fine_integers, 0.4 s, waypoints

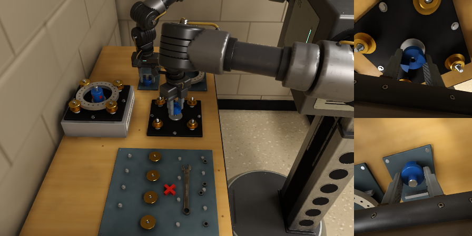R 620 -233 24, 0 0 -100, 100 3 0, 39. L 478 -32 42, 0 0 -100, -66 -75 0, 39. Base. Camera 399 752 727, 7 -73 -68, -100 -10 0
62004,-23257,2386,-21886,-22535,25,3871,47768,-3154,4229,29401,-11052,-30,3863,0,0,0

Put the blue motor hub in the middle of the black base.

62032,-23257,2375,-21883,-22543,17,0,47822,-3084,3981,29398,-11062,0,2894,2,0,8
